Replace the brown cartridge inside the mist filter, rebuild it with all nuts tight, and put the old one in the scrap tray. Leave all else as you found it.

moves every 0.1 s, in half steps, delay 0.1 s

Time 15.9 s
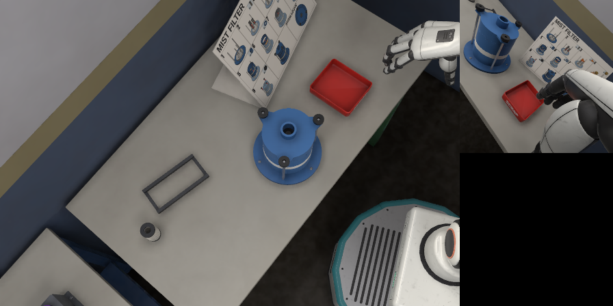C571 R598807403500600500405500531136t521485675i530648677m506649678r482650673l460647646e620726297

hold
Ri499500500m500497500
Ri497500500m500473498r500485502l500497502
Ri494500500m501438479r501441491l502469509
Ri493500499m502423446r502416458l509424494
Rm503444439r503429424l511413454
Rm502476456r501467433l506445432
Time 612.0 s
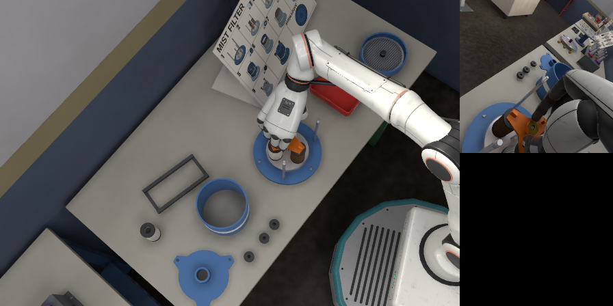C571 R510827369499600501450500413014t521542677i522591678m509562605r486557593l470555585e588739324

hold
Rt500505500i500495500
hold
Rt500505500i500494500
Rt500501500i500498500
Rt500504499i501494498m500500499r500500499l500500499
Rt501508498i502491497m500500495r500500496l501501496
Rt501510497i502489496
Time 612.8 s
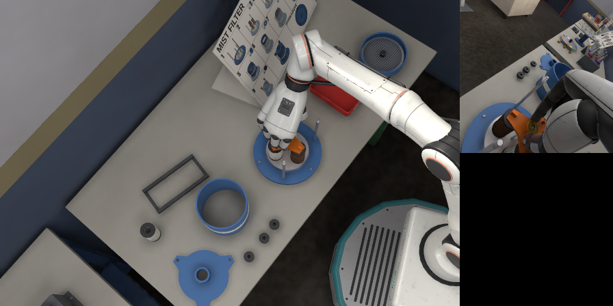C571 R510827369499600501450500413008t521545677i522588678m509562605r486557593l470555584e588739324

Rm500500495r500500496l501501496
Ri501490497m500500495r500500496l501501496
Rr500500496
Rm500500496r500501496l500501497
Rm500500496r499501496l500501497
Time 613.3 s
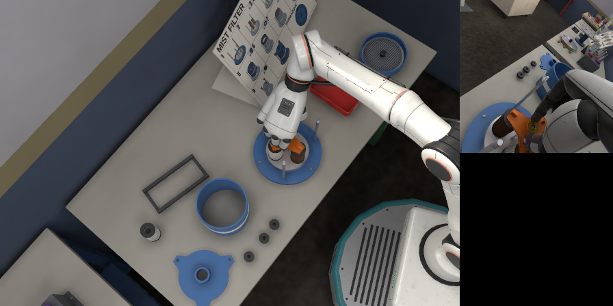C571 R510827369499600501450500413007t522546676i522587678m509562597r486557586l470557578e588739324

hold
Rm500500496r499501496l500501497
Rm500500496l500501497
hold
Rm500501497r500502499
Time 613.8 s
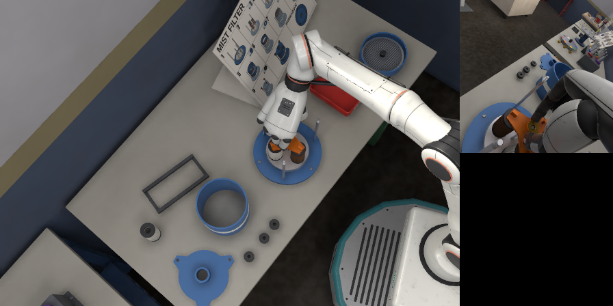C571 R510827369499600501450500413008t522546676i522587678m510563591r486558581l469559573e588739324

hold
hold
Rr500502499
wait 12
Rt500504499i501495499
Rt501500500i500499500
Rt500499500i500501500
Rt500498500i500501500
Rt500498500i500502500
Rt500497500i500503500
hold
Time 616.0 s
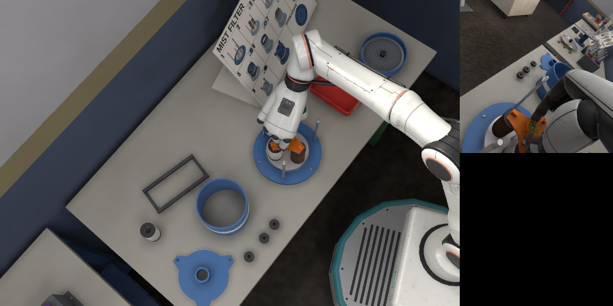C571 R510827369499600501450500413012t522543676i522590678m510563589r486561580l469559572e588739324

Rm500500503r500499502l501498503
Rt500499500m499498510r500499505l501497508
Rm499499507r500498505l500499506
Rt500499500m499499510r500497509l500499503
Rm500500507r500498507l500500502
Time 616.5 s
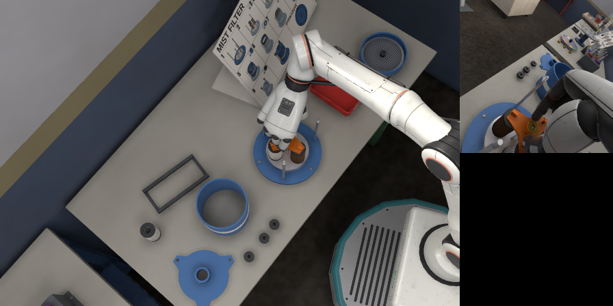C571 R510827369499600501450500413015t521541676i522593678m509562596r486559585l469557579e588739324

Rm500500507r499501505l500500502
Rr500500503l500501504
Rm500501503l501500502
Rr500499502l501500502
Rm500500501l501499501
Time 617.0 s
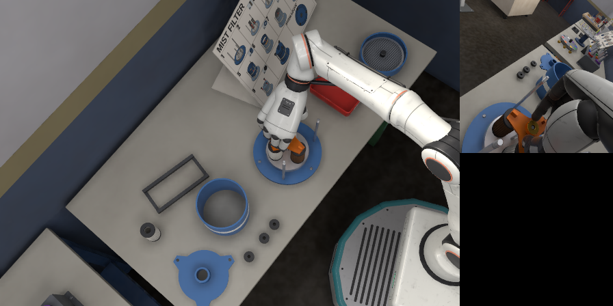C571 R510827369499600501450500413015t521541676i522593678m509562605r486557593l470556583e588739324

Rl500499502
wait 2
R502498499500508500500
R502498499500524500500
R501498498499536502500
R502498499499540502500
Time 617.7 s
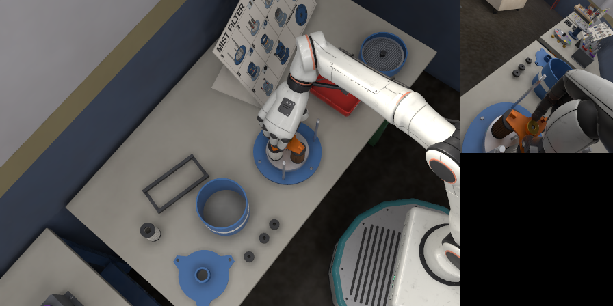C571 R510827368499600500437500422015t521541676i522592678m509562605r486558593l469556584e591737322

R502498499499540502500
R502496499501538502500
R502496499502538501500
R503498497502538501500
R501498496501538502500
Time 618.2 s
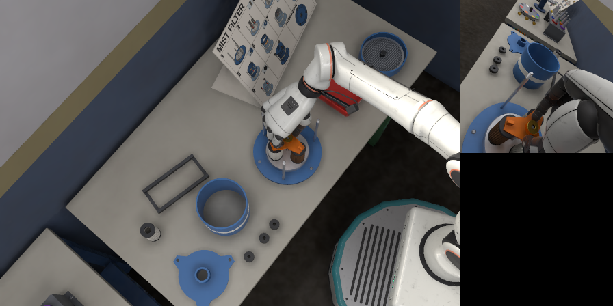C571 R510828368500600500413500451015t521541676i522592678m509562605r486558593l469556584e598732314

R501496498501538502500
R502496499501536502500
R502498499501538502500
R501498498502538501500
R501498498502538501500
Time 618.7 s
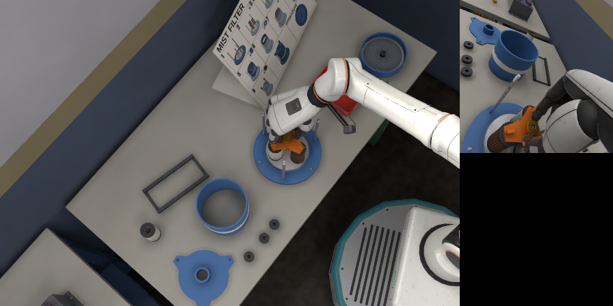C571 R510827368500600500401500485015t521541676i522592678m509562605r486558593l469556584e604728306

R501498498501532502500
R502498499501518502500
R501498498
hold
hold
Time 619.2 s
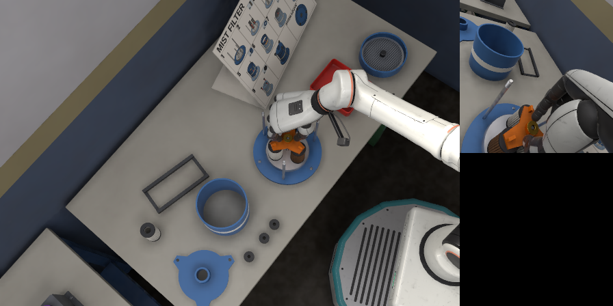C571 R509827368499600501400499500015t521541676i522592678m509562605r486558593l469556584e607727302

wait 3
Rt500503500i500495500
Rt500504500i500494500
Rt500504500i500494500
Rt500501500i500493500
Rt500502499i500495498
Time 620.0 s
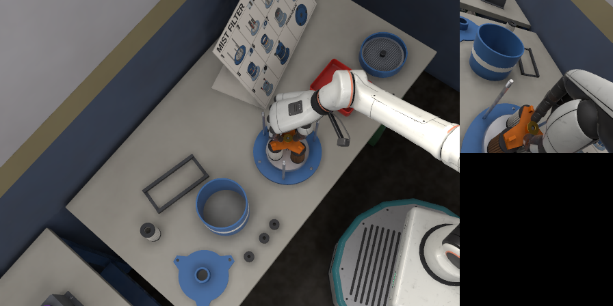C571 R509827368499600501400499500010t521543677i522588679m509562605r486558593l469556584e607727302

Rt500506498i501492497m500500497r500500497l501500497
Rt501510497i502490496m500499495r500500496l501501496
Rr500500496
Rm500500495r500500496l501501496
Ri501490497m500500495r500500496
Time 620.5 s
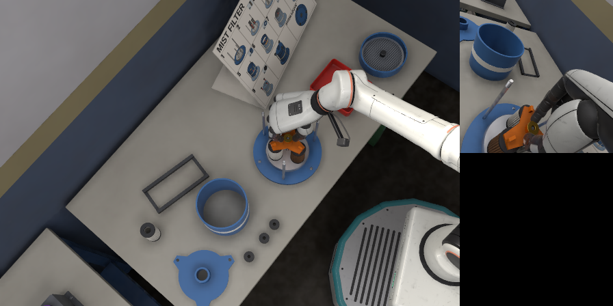C571 R509827368499600501400499500008t522544676i522586678m509561600r486557589l470557580e607727302

Rr500501496l501501497
Rm500500496r500501496l500501497
Rm500500496r500501496l500501497
hold
Rm500500496r500501496l500501497
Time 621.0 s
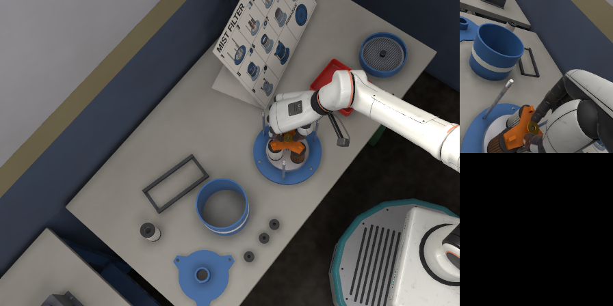C571 R509827368499600501400499500009t522544676i522586678m509562593r486558583l470558575e607727302

hold
Rm500501497r499502498
hold
Rm500502498r499502499
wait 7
R502498499500496500500
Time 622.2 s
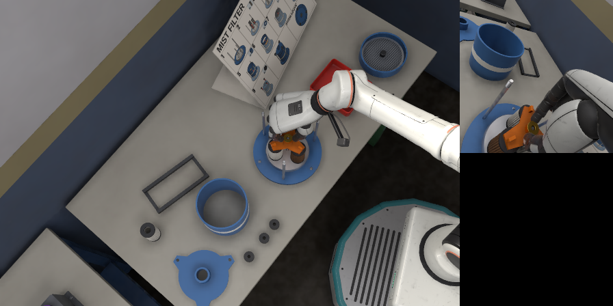C571 R509827368499600501400499500010t522544676i522586678m510564589r485561580l469559573e607727302

R502498499501484498500
R502498501501474498500
R502498501500470500500
R502498501500470500500
R500498500498470499500
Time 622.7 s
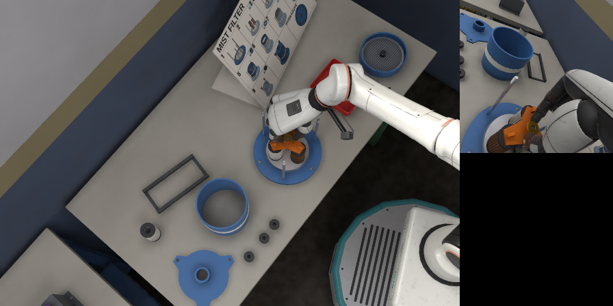C571 R509827368499600501402499480010t522544676i522587678m510564589r485561580l469559573e604729307

R500498500498470499500
R502498501500470500500
R502498499500470500500
R502498499498470499500
R502498501499470498500
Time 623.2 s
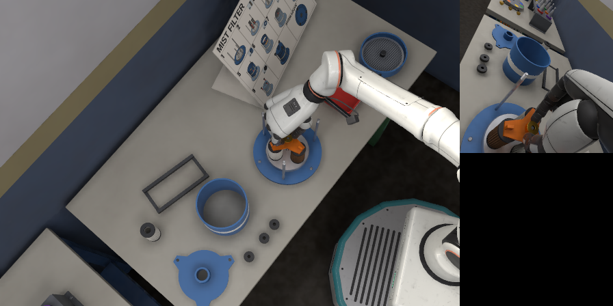C571 R509827368498600501412499453010t523544676i522586678m510564589r485561580l469559573e598732313

R500498500501470498500
R501498498500470500500
R501498498498470499500
R500498500499470498500t499509498
R500500500501470498500
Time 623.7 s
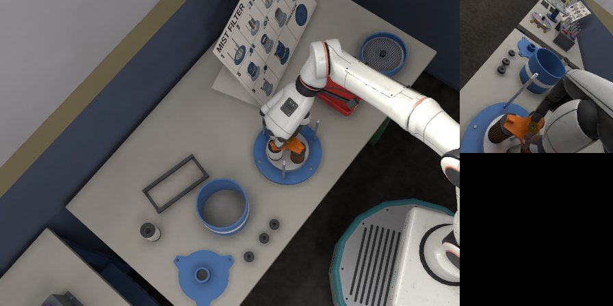C571 R510827368498600501429499430010t523544676i522586678m510564589r485561580l469559573e593735320

R502498499500470500500
R502498499500470500500
R500500500499474498500
R500498500499486498500
hold
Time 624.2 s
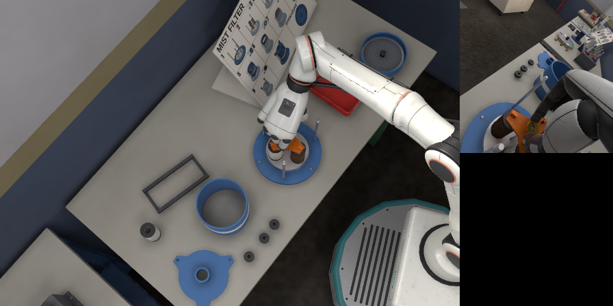C571 R510827368499600501450500414010t523544676i522586678m510564589r485561580l469559573e588739324

hold
R502498499500500500500t498508498i501491497
Rt499503499i501496499
Rt500499500i500501500
Ri500501500
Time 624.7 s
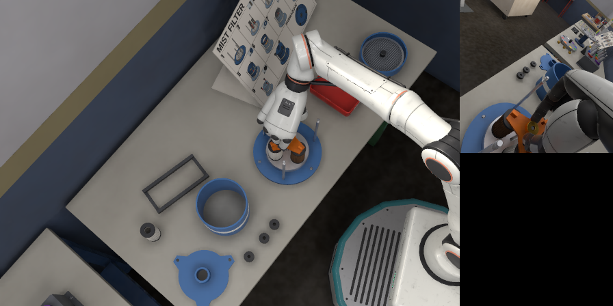C571 R510827368499600500450500413012t523543676i522588678m510564589r485561580l469559573e588739324

Rt500498500i499502500
Rt500498500i499502500
Rt500498500
Ri500503500m500499502r500499502l500499502
Rm500500503r500498506l500498505
Rt499500500m499498510r500498505l500498504
Rm499499506r500498509l501498508
Rm499499510
